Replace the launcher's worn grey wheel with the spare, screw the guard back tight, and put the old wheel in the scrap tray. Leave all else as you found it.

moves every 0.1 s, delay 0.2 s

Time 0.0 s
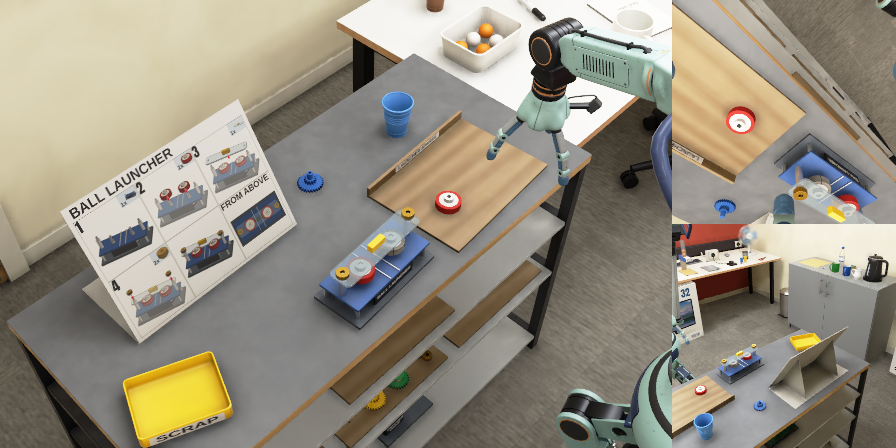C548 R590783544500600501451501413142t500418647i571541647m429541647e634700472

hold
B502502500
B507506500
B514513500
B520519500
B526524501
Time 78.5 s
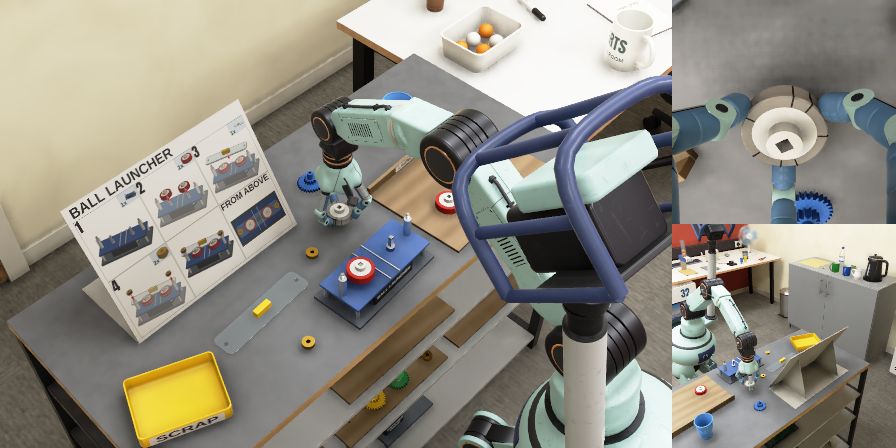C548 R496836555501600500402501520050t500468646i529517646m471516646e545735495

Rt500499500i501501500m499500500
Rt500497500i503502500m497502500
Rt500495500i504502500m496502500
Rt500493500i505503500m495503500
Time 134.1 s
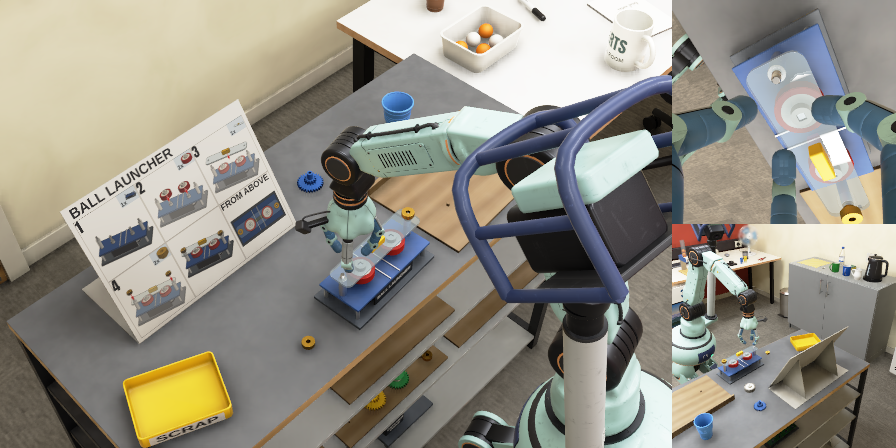C548 R501806500500600501505499600041t500472646i525515646m475514646e567704459

R479507475500455501500
R480510476500455501500
R480513477499456500500
R481517478499455500500
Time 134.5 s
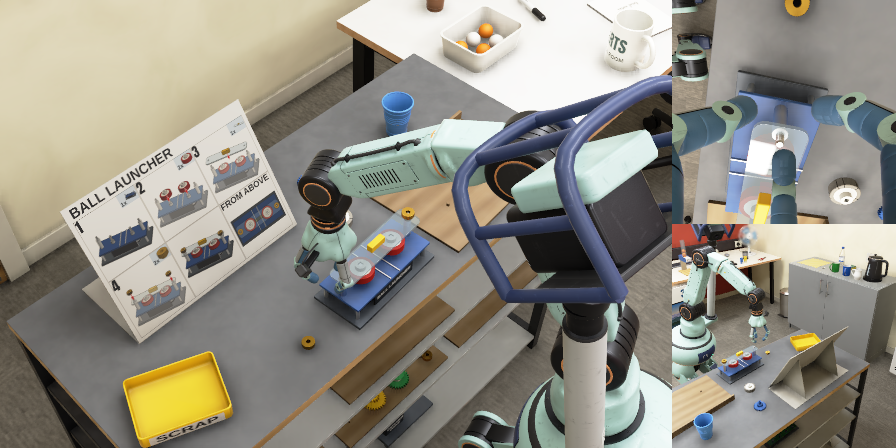C548 R490809487500600501435499576041t500472646i525515646m475514646e561706458

R483521481499456501500
R486524484500459501500
R490528488500466500500
R493531491500472500500
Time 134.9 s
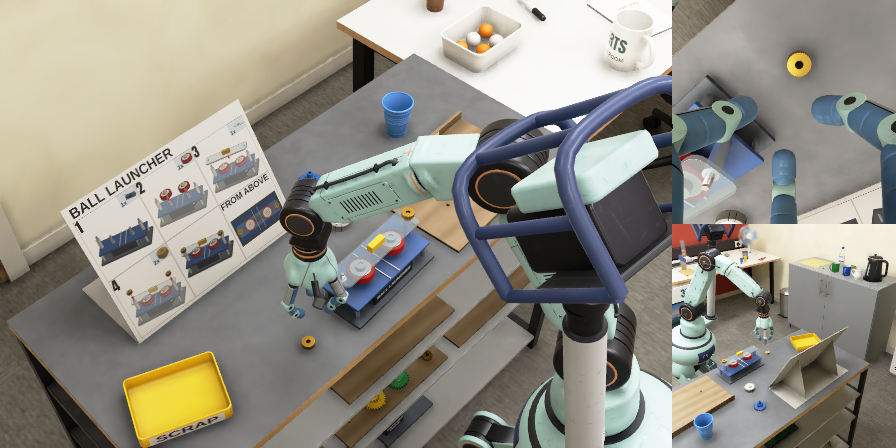C548 R484816480500600500404500527041t500472646i525515646m475514646e555708458

R496530495500481501500
R499525498500489501500
R500515500500495500500
hold
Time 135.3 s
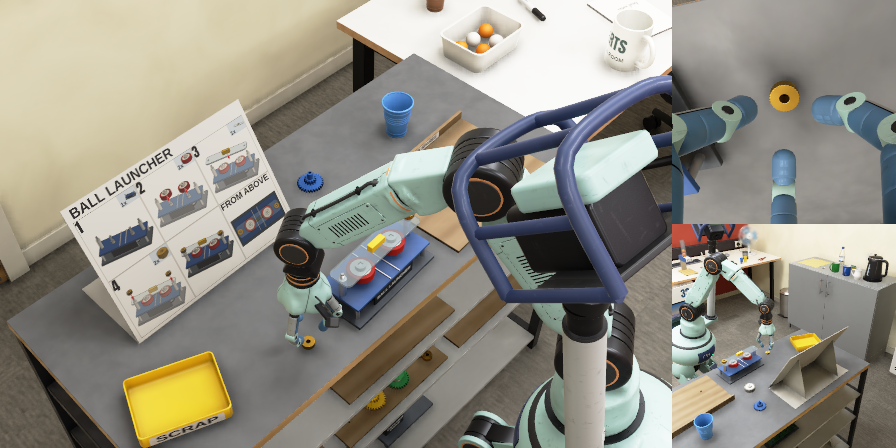C548 R481829476500600500400500491041t500472646i525515646m475514646e548713459

hold
hold
R501509500499500500500
R501518499
R500519499
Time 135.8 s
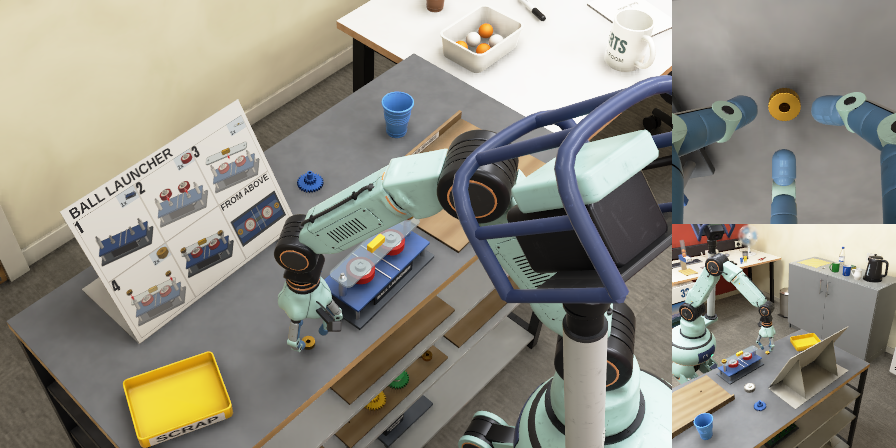C548 R481832476500600500401500488041t500472646i525515646m475514646e545715459

R500513500t500505500i496497500m505497500
R500507500t500511500i491494500m510494500
Ri491494500
Rt500502499i497498499m504498498
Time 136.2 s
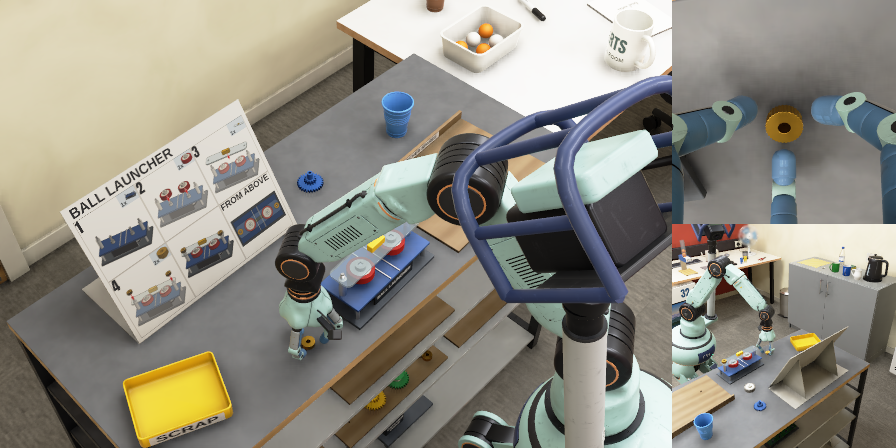C548 R481838476500600500401500488039t500473646i524514646m476514646e543717460

Rt500506497i492495496m509495495
Rt500511495i486492493m515492492
Rt500513495i484492492m515491492
R500498500t500512495i484492492m515491492
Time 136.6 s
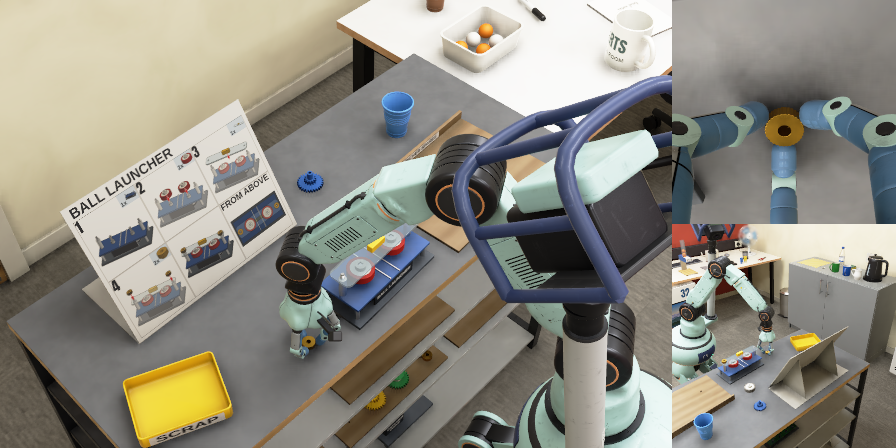C548 R481839476500600500401500488023t500480646i518510646m484510645e542717460

R500488500t500512494i484492491m515490492
R500478500500499500500
R501473501500493500500t500513494i483491491m516490491
R501473502500484500500
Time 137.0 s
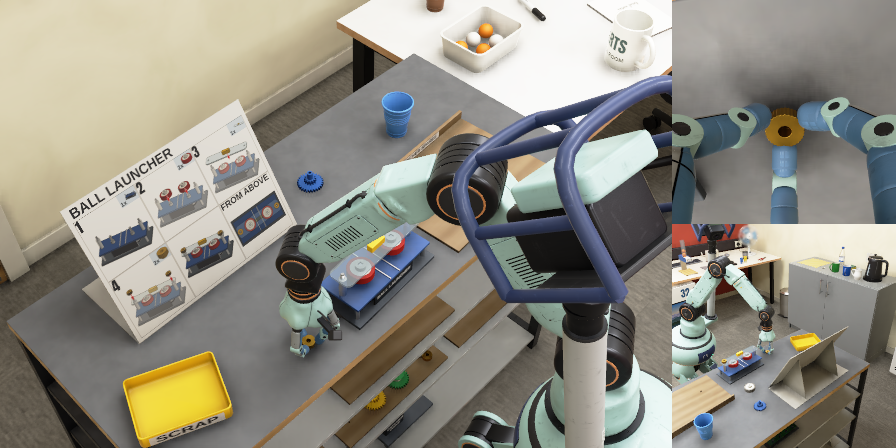C548 R481837476500600500401500488021t500482645i517509645m485509645e543717460

R502474503500472500500m516489491
R503474504500462500500
R504474505500457500500
R505475506500456500500
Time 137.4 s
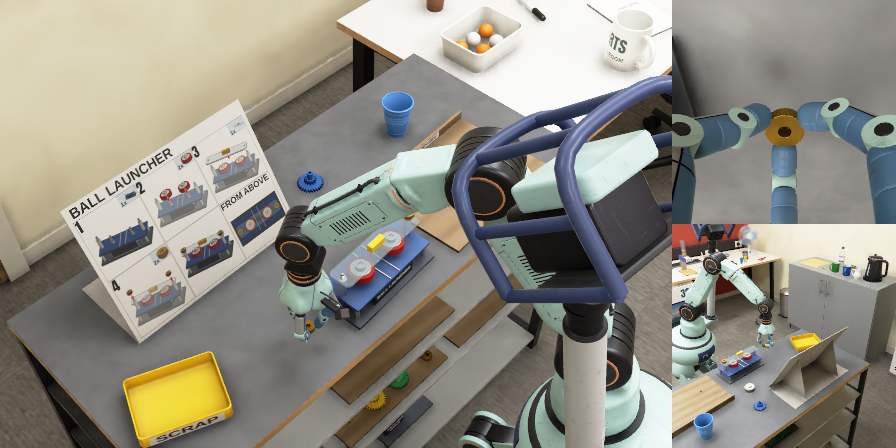C548 R482825477500600500406500465021t500482645i516509645m484509645e549712459

R506476509500454500500
R508477511500455500500
R510479513500454500500
R512482515500454500500
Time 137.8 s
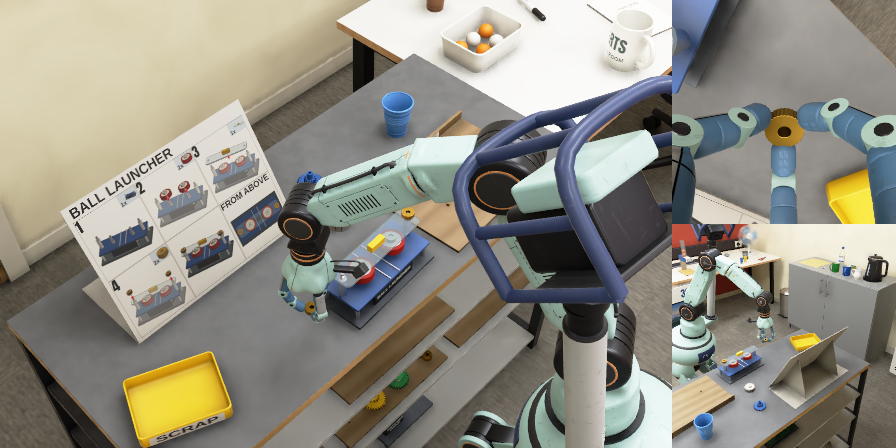C548 R484813480500600500455500411021t500482645i516509645m484509645e557708458

R513486517500454500500
R514490519500455500500
R515493520500457500500
R516496520500461500500
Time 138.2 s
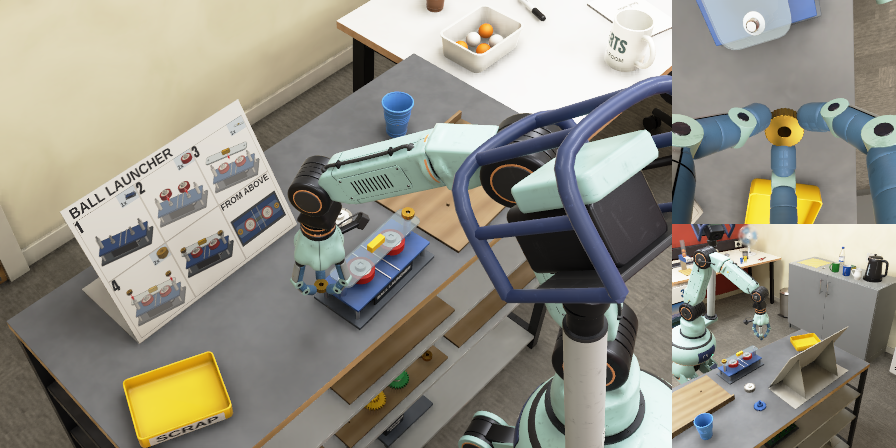C548 R490806487500600500523500403021t500482645i516509645m484509645e562705458

R516499519500471500500
R514500518500481500500
R508500511500491500500
hold
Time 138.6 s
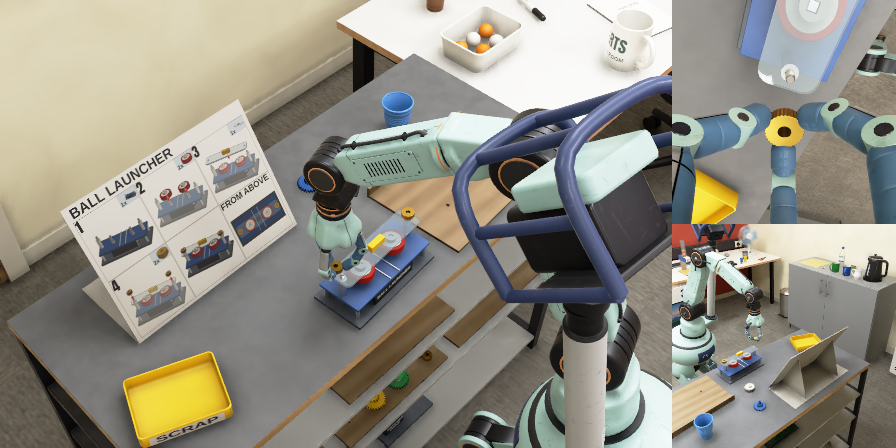C548 R496805495500600499564500424021t500482645i516509645m484509645e564704459

R500499500
R500499500501500500500
hold
hold
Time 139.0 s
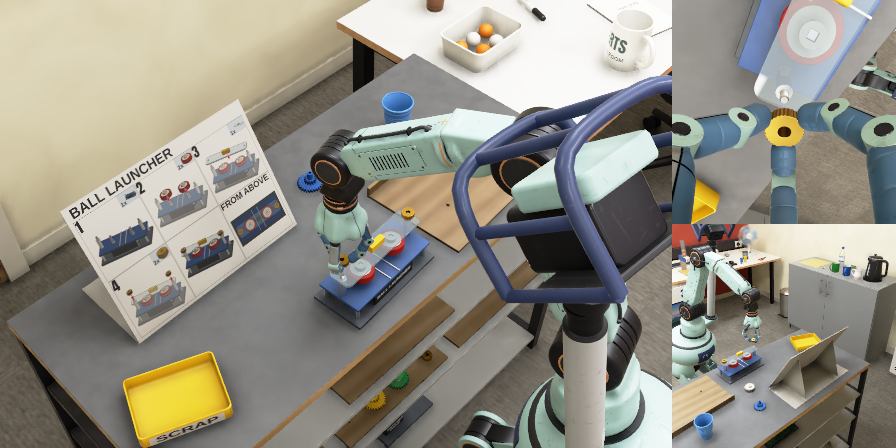C548 R498805498500600499570500429021t500482645i516509645m484509645e565704459

R500508500500499500500t500513493i484490491
R500516500
R500517500500499500500
R500513499500498500500
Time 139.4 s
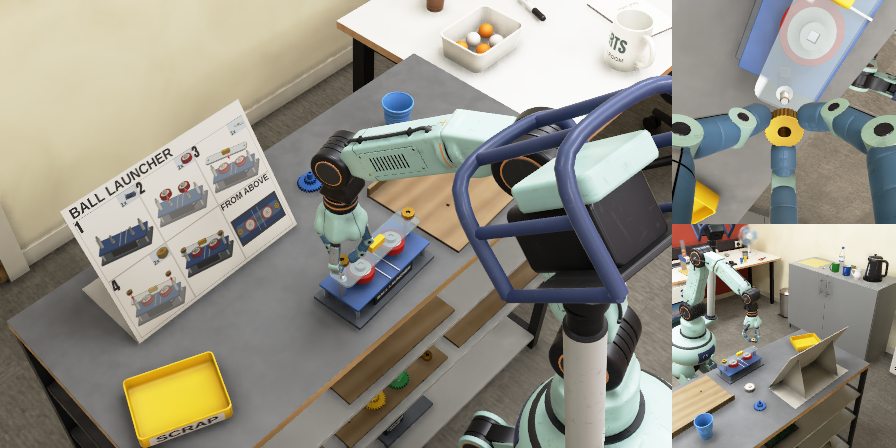C548 R498807498500600500571500430021t500482645i516509645m484509645e564705460

R501507499
hold
hold
hold
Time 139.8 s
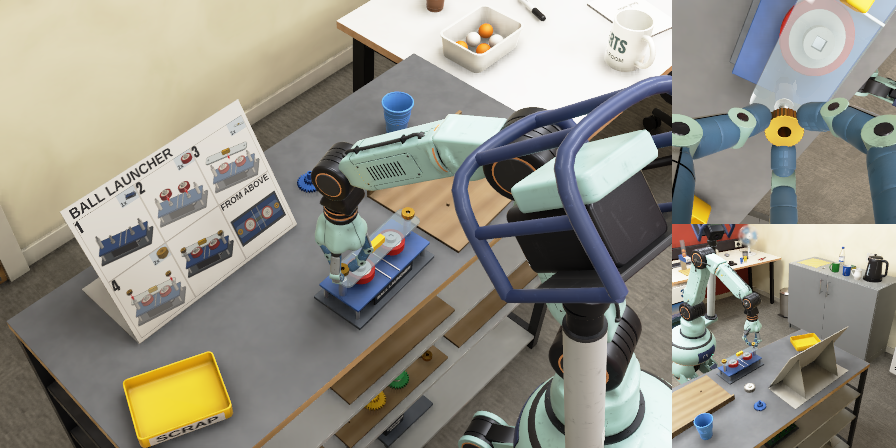C548 R498811498500600500572500431021t500482645i516509645m484509645e563706460

R500501500
R500503500
R500505500
R500505500
R500504500
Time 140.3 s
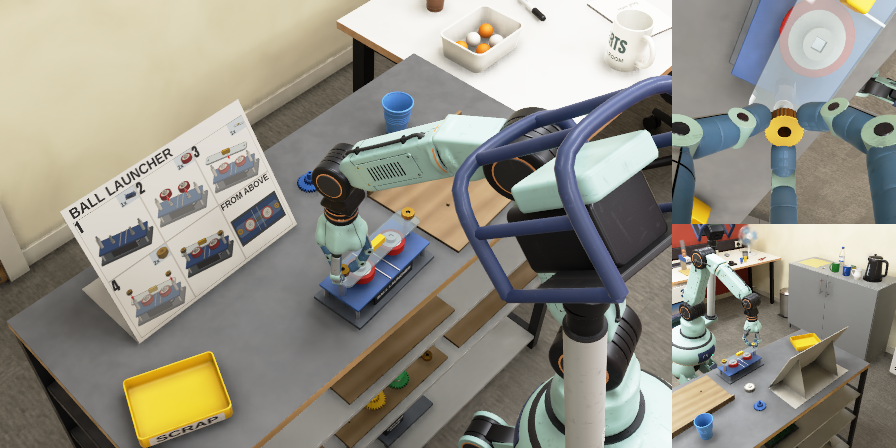C548 R498812498500600500572500431021t500482645i516509645m484509645e563706461

R500500500
hold
hold
hold
hold
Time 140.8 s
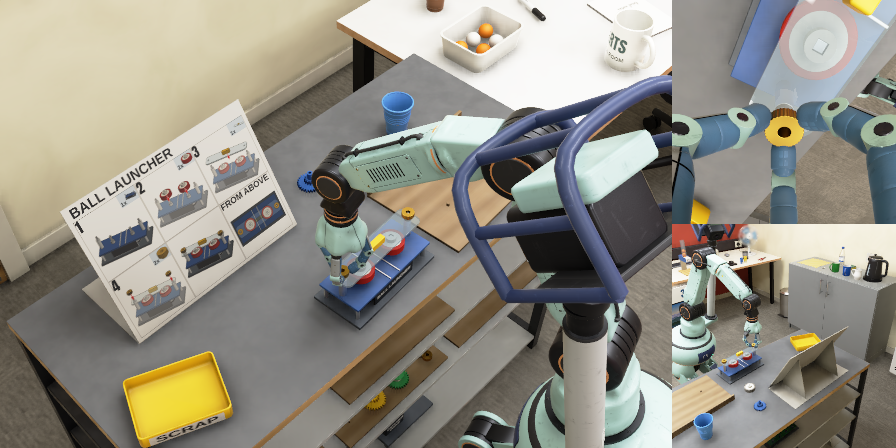C548 R498813498500600500572500431021t500482645i516509645m484509645e562706461

hold
R500500500500525500500
R500500500500550500500
R500500500500559499500
R500500500500560499500
R500501500500559500500
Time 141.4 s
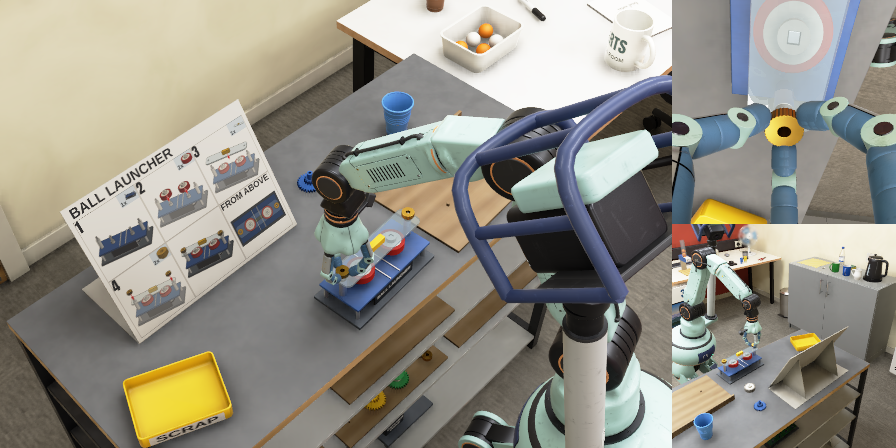C548 R498813498500600500522500402021t500482645i517508645m485509645e562706461

R500501500500559500500m515488491
R500500500500560499500
R500501500500560499500
R500501500500560500500
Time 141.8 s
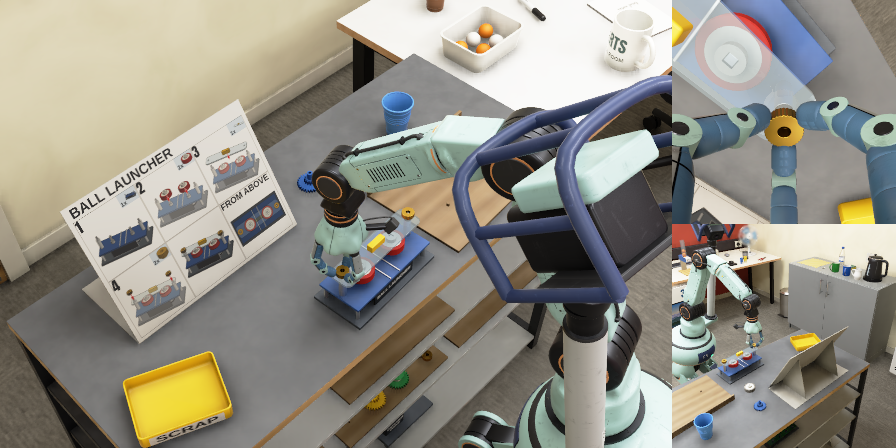C548 R498813498500600500438500421021t500482645i517508645m484509645e562706461

R501500500500560500500
R500501500500560499500
R500501500500561499500
R500500500500559500500
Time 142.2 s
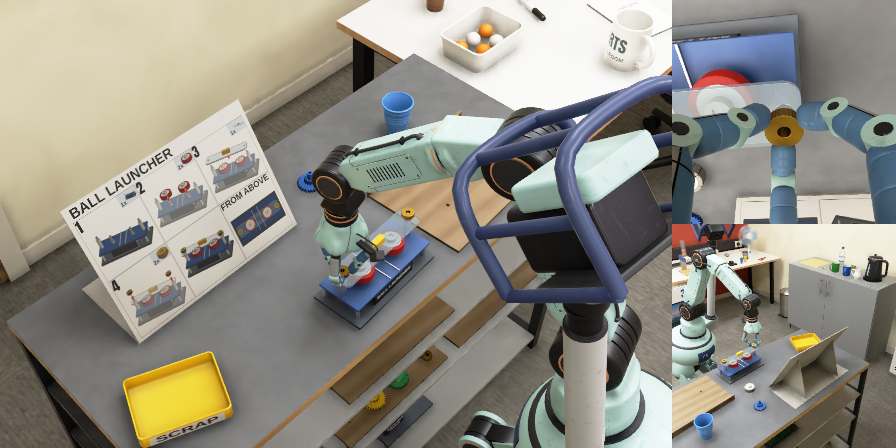C548 R498813498500600500401500488021t500482645i517508645m484509646e562706461

R500501500500559500500
R500501500500560500500
R500500500500559499500
R500500500500560499500
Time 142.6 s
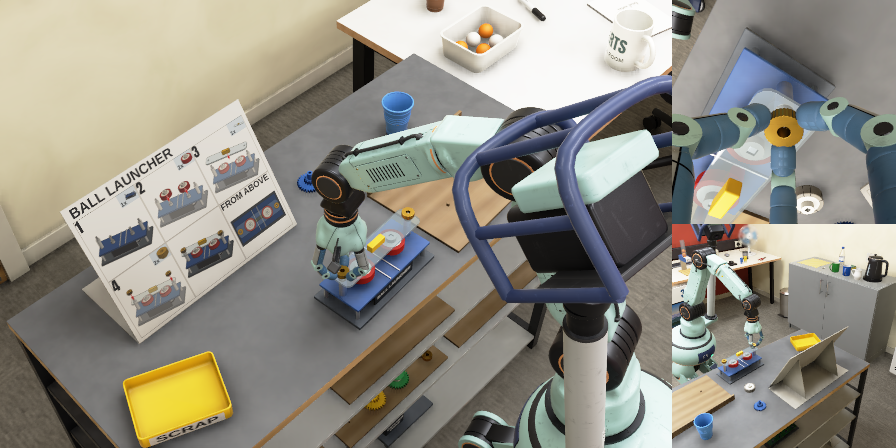C548 R498813498500600500437500577021t500482645i517508645m484508646e562706461

R500501500500560500500
R500501500500560500500
R500500500500560499500
R500501500500560499500
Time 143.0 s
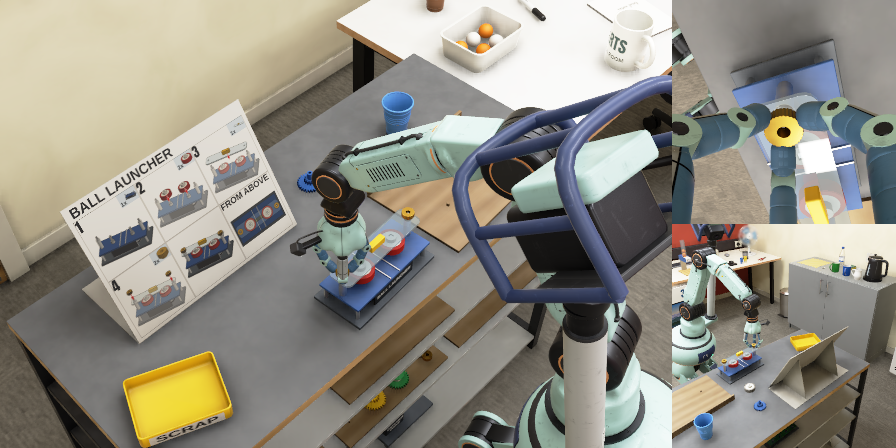C548 R498813498500600499520501598021t500482645i517508645m484508646e562706461

R500501500501559499500
R500500500501560499500
R500501500500560500500
R500501500500559500500
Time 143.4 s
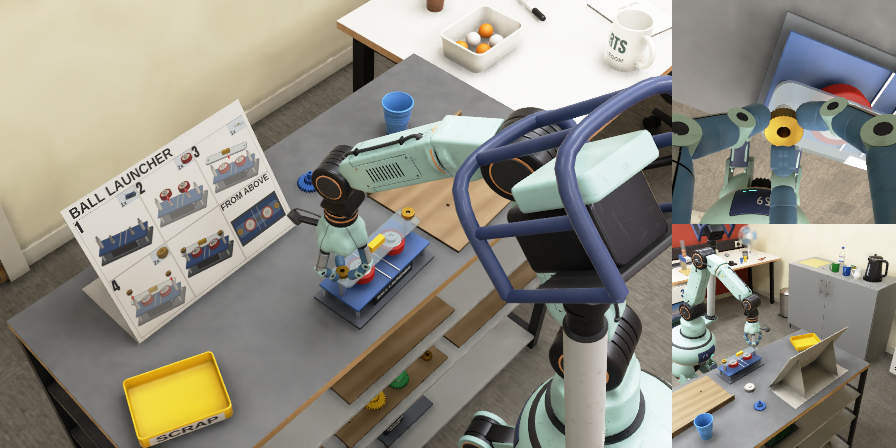C548 R498813498500600500584500554021t500481645i517508645m484508646e562706461

R500501500500555499500t500510495i488494494m512491493
R500501500500535499500t500504498i496498498m504497498
R500501501500514500500t500499500i501501500m499501500
Rt500497500i503502500m497502500
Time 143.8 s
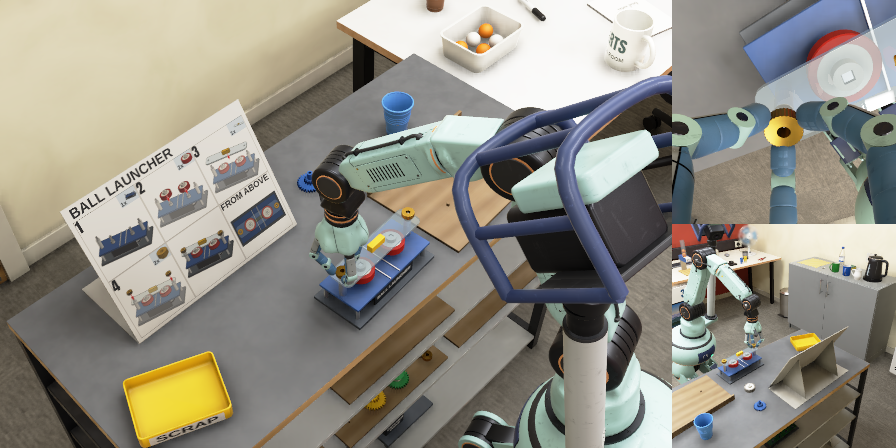C548 R498813498500600499597500476021t500481645i517508645m484508646e562706461

hold
R500500500
hold
R500500500501496500500m498501500
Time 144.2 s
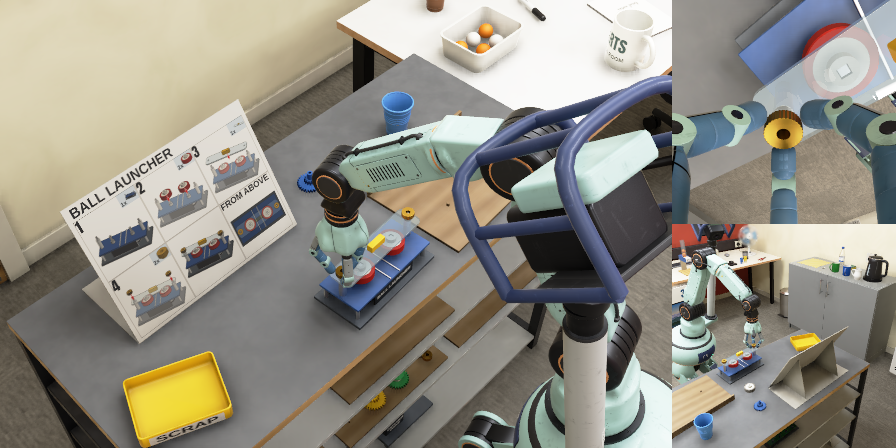C548 R498814498500600499595500470027t500478645i519510645m481510646e562706461

R500500500500475500500t500498501i501501501
R500500500500453500500t500497501i502502501m498502501
R500500500500443501500i502502501m498501501
R500500499500440501500t500498501
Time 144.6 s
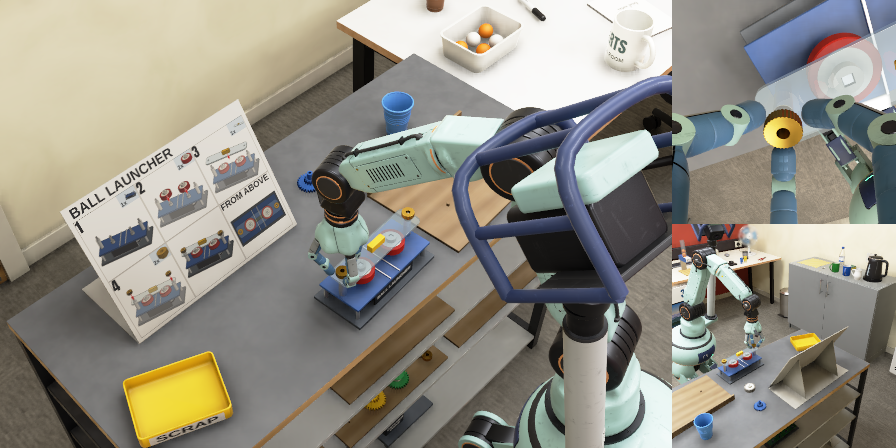C548 R498813498500600500600500495030t500477646i520511646m480511646e562706461

R500500500500441500500
R500500500500440500500
R500500500499441501500
R500499500499441501500m500501500
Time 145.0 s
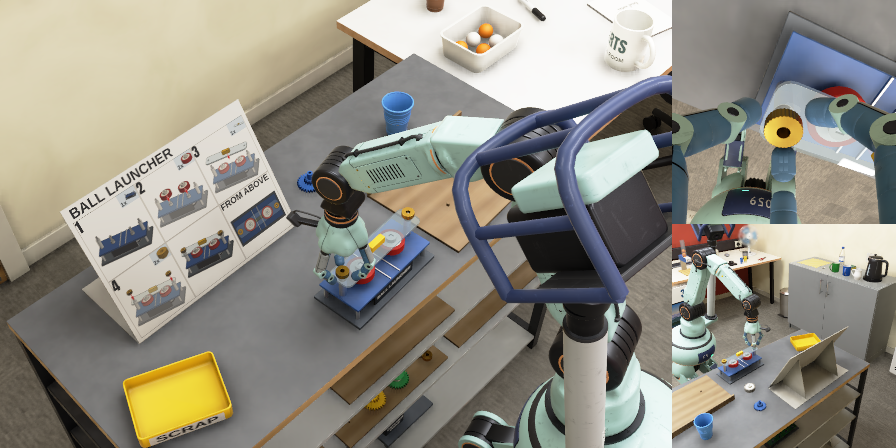C548 R498813498500600500567500575034t500474647i522512646m478512647e562706461

R500500500500441500500
R500500500500440500500
R500500500500440501500
R500500500500440501500
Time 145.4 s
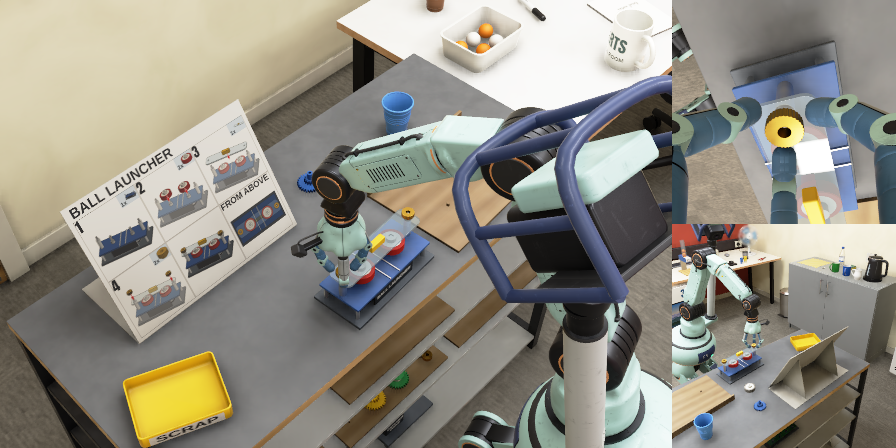C548 R498813498500600500473500596034t500474647i522512646m478513647e562706461

R500500500500441500500
R499500500500441500500
R499500500500440500500
R500500500500441500500
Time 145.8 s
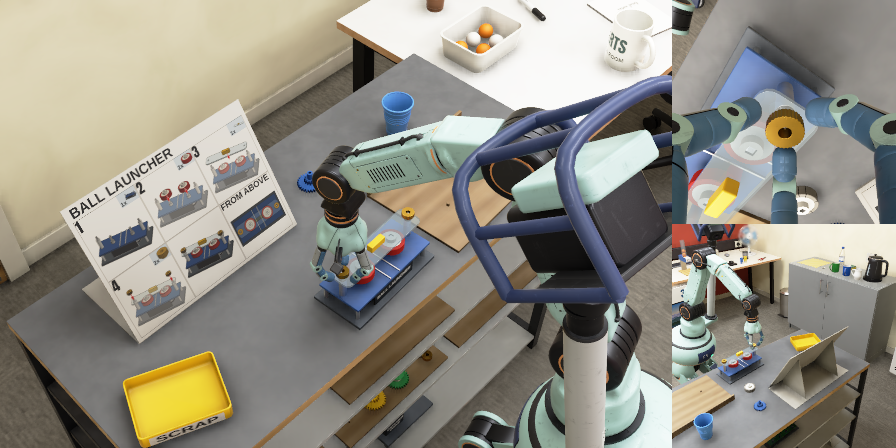C548 R498813498500600500408500539034t500474647i522512646m478513647e562706461

R500500500499440500500
R500500500499441501500
R500500500500440501500
R501499500500441500500
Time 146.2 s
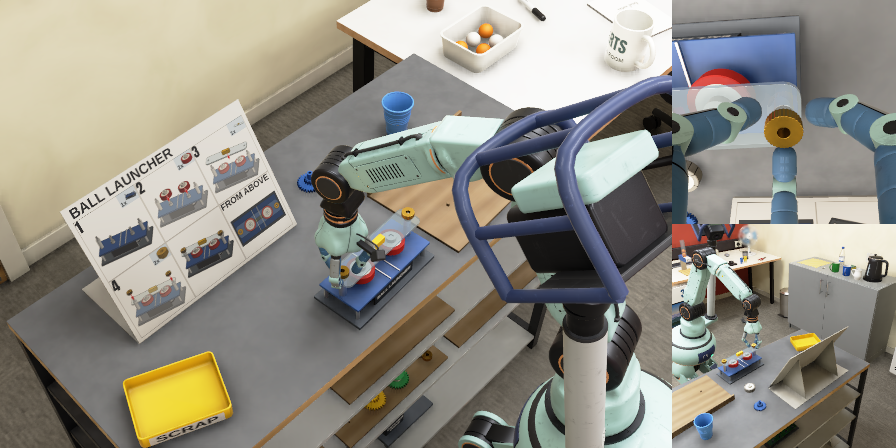C548 R498813498500600499407500463034t500474647i522512646m478513647e562706461

R500500500500440500500
R500500500500441501500
R500500500500441501500
R500500500500441501500t500505500i496498500m504497500
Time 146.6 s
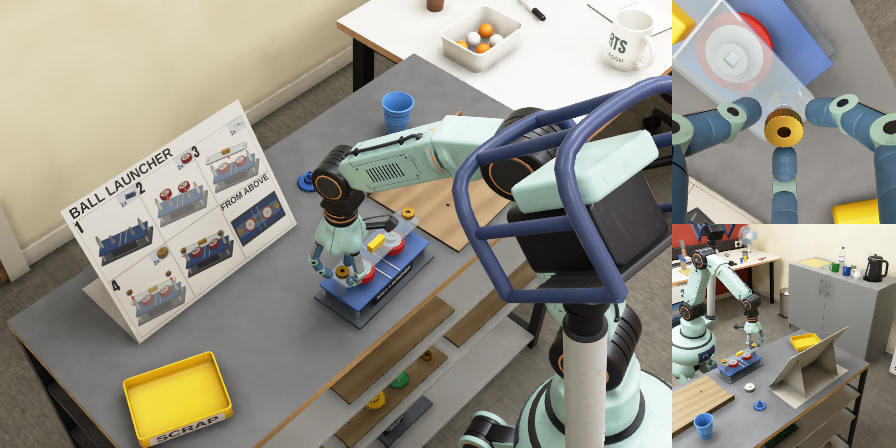C548 R498813498500600500471500404034t500474647i522512646m478513647e562706461

R500500500500440500500
R500500500500444500500t500505500m504497500
R500500500500465500500t500505500i496498500m504497500
Rt500501500i499500500m501500500
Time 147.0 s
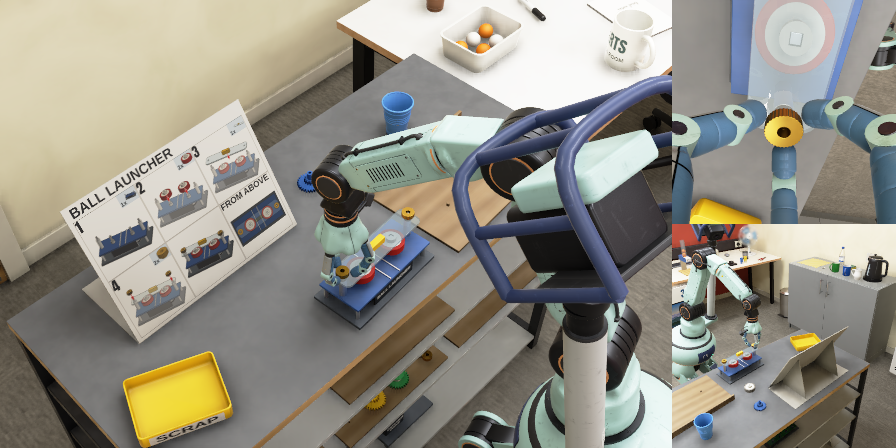C548 R498813498500600500564500423026t500479647i518511646m482510647e562706461

Rt500506497i493496497m509496496
R500500500500505500500t500512494i486491492m516492491
R500500500500526500500t500516492i481488489m521489488
R500500500500548500500i482489489m519489488
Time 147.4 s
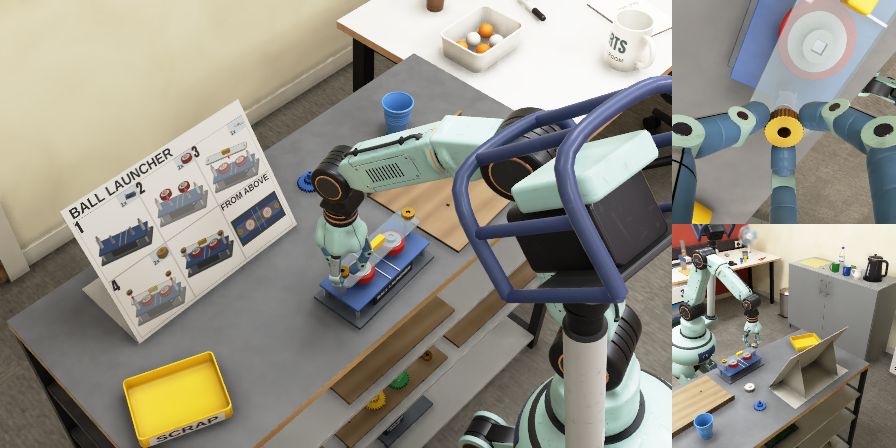C548 R498813498500600500571500429022t500481646i516510646m483509646e562706461

R500499500500557500500m518488489
R501499500500558500500i481491490
R501499500500560499500
R500499500500561499500
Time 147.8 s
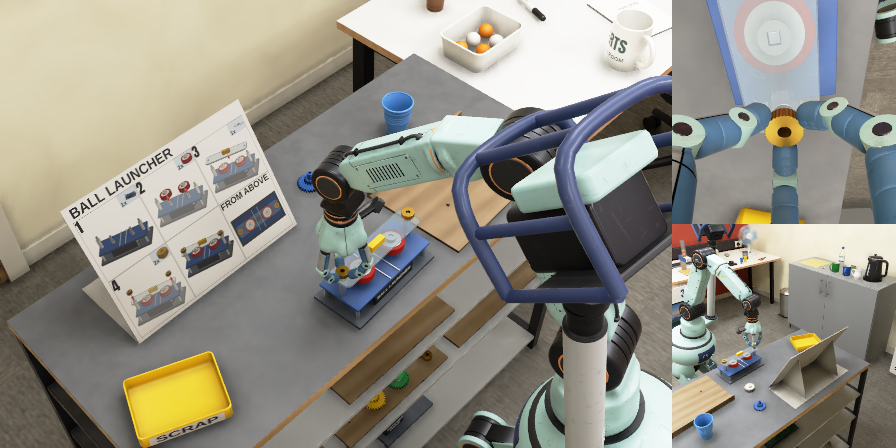C548 R498813498500600500499500400020t500482646i516508646m485509646e562706461

R500500500500559499500
R500499500500559499500
R500499500500559499500
R500500500501560500500
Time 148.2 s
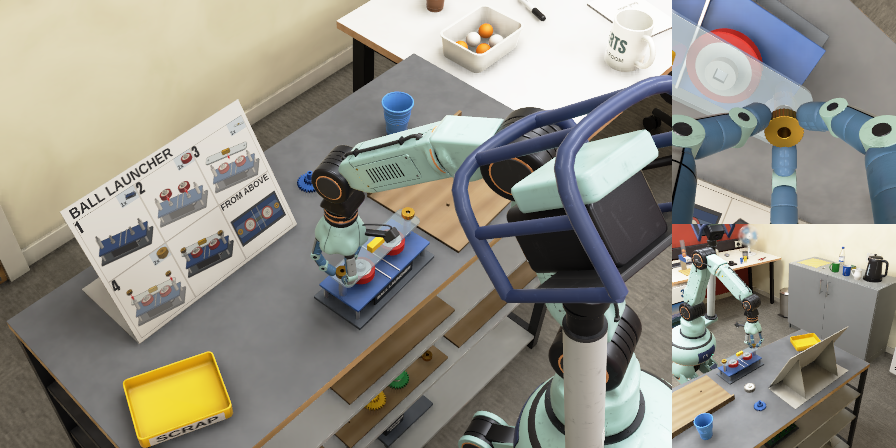C548 R498813498500600500421500438020t500482646i516509646m485509646e562706461

R500499500501560500500
R500499500500559500500
R500500500499559500500
R500499500500559500500
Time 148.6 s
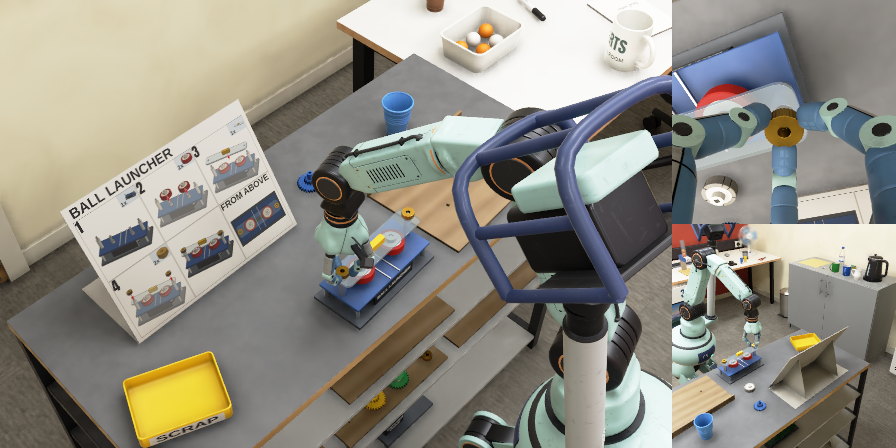C548 R498813498500600500403500523020t500482646i516509646m485509646e562706461

R500499500500559499500
R500500499500559499500
R500500500500559500500i481491489m517488489
R500499500500559500500
